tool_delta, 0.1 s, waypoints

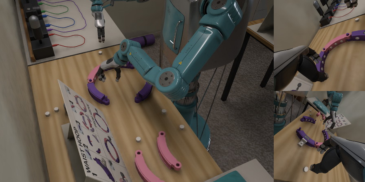R -192 770 1215, 0 100 0, 10 0 -100, 53, tips 15 13 125, 21 80 125, 4 81 126. L -122 794 887, 2 100 0, 99 -2 -16, 47, tips 15 -15 124, 21 -78 125, 4 -78 125. Base. Camera 897, 0 70 71, 100 0 0

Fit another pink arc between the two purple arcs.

R499500500500500500499t500500500i500499500m499499500 L482519501498500502500t499501500i501501500m500500500 B500500500
